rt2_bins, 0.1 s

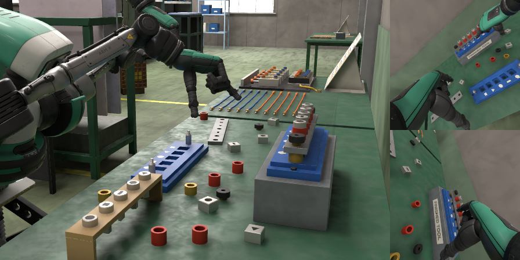R 681 -32 199, 44 -13 -89, 65 73 22, 72, tips 15 -12 123, 15 106 124, 6 44 75, -10 40 66, -21 39 59. L 473 214 274, 0 0 -100, -100 0 0, 72, tips 15 12 123, 16 -106 124, 6 -44 75, -10 -40 66, -21 -39 60. Base. Camera 913 -1015 410, -26 93 -26, 96 28 0

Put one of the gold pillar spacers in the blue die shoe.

0 122 120 123 137 147 117 65 128 128 128 128 128 128 128 128 128 128 128 128 128 128 128 128 128 128 128 128 128 64 128 128 128 128 128 128 128 128 128 128 128 128 128 128 128 128 128 128
